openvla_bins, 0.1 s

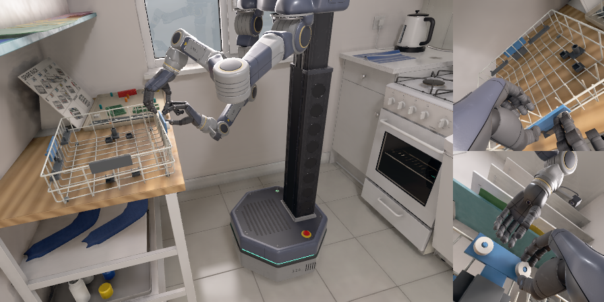R -227 -132 1056, -94 22 -26, -6 -86 -50, 20, tips 14 29 124, 24 65 125, 6 64 126, -10 43 56, -22 41 51. L -236 -155 990, 6 86 50, 93 -23 28, 26, tips 15 -26 124, 21 -67 125, 4 -67 125, -12 -68 121, -28 -70 109. Base. Camera 1328, -6 -86 -50

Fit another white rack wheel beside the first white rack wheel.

128 126 127 128 128 128 15 128 128 128 128 128 128 128 128 128 128 128 128 128 128 128 128 130 129 128 128 128 72 128 128 128 128 128 128 128 128 128 128 129 128 128 129 128 128 128 128
